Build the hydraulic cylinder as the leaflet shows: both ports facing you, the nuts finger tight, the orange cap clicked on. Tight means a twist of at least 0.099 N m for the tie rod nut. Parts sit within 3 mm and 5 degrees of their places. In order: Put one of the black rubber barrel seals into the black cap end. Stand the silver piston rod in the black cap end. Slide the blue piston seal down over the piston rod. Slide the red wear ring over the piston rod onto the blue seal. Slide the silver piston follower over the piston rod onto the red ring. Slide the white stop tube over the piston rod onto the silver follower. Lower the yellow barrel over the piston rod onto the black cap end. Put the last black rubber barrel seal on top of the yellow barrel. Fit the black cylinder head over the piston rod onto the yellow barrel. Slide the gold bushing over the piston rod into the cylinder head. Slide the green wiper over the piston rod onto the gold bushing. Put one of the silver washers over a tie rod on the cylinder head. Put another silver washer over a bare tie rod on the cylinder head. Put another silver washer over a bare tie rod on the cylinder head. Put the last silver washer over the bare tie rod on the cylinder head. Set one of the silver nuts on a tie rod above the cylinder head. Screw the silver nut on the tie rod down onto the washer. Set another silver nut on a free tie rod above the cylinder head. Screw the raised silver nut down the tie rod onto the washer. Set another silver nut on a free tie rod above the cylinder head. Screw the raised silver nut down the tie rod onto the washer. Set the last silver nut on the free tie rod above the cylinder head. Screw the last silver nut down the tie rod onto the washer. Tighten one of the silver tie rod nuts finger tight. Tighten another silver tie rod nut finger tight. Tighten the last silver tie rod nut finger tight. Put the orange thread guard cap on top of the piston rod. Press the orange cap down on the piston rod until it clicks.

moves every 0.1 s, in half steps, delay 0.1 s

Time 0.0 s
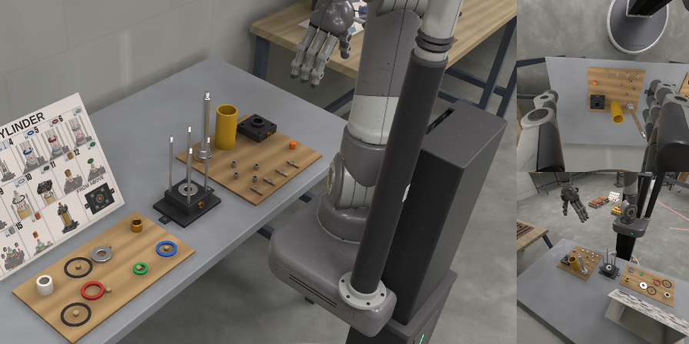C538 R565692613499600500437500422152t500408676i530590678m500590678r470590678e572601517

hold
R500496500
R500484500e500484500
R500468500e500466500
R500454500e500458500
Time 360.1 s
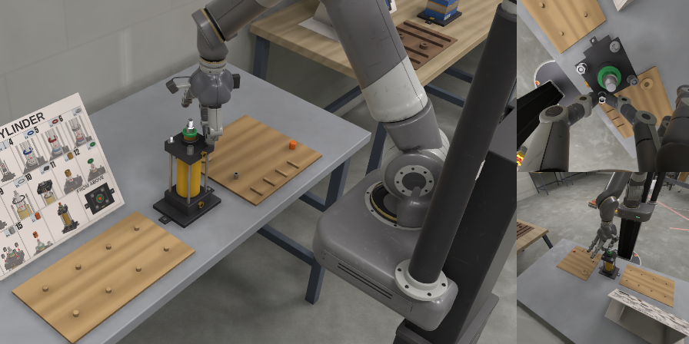C538 R494720567501600500481500598008t500482675i530621660m500513677r470620661e543590506

R503500500500604500500t500507497i500498502m500489495r500497502
R501498498500604500500t500501500i500504496m500499500r500504497e474512469
R500498500500584500500t500498500m500502500
R500500500500542500500t500497500i500504496m500503500
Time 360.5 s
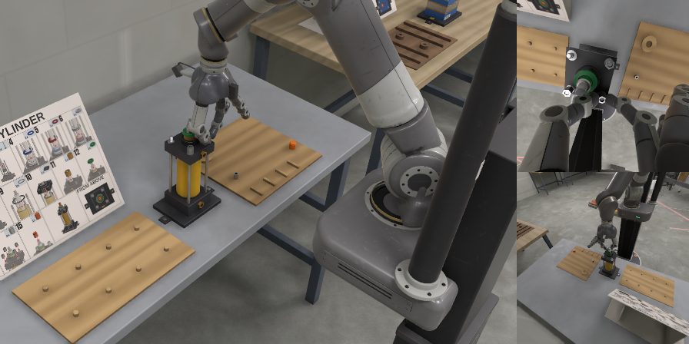C538 R494720567501600499558500582009t500481676i530619662m500514678r470618663e537592500

Rt500496500i500501499m500503500
R502500501
Rt500499500i500502498m500503500r500502498
Ri500504497m500503500r500503497
Ri500505496r500504496
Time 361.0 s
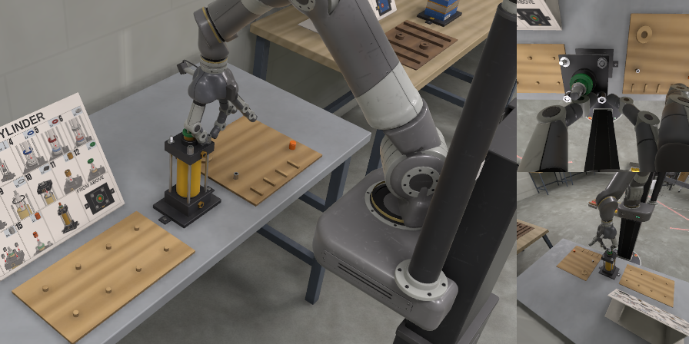C538 R494720567501600499566500575016t500478676i530615665m500518678r470620661e536593499

Ri500506495
Ri500505496
Ri500505496r500503497
Ri500505496
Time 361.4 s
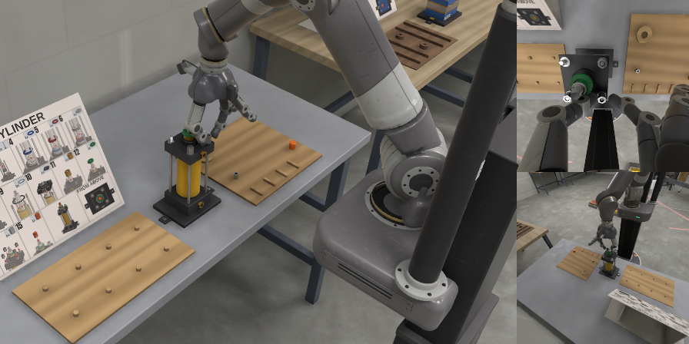C538 R494720568501600499566500575019t500478676i530620661m500520678r470619662e536593499

hold
Rr500503497
Rr500503497
hold
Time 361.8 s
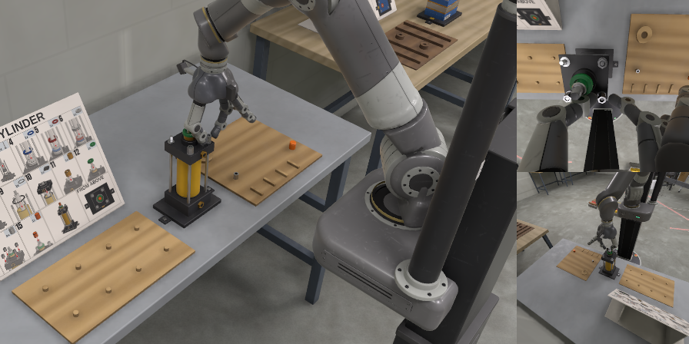C538 R494720568501600499566500575019t500478676i530624657m500520678r470616664e536593499

hold
Rr500506495
Rr500506495
hold
Rr500505496
Rr500505496
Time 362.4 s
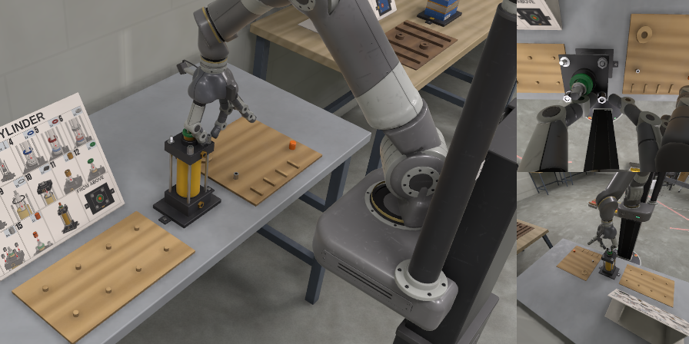C538 R494720568501600499566500575019t500478676i530625657m500520678r470618663e536593499

R500500500500476500500r500505496
R500500500500432500500r500504496
R500500500500404500500
R499498502500396500500r500503497
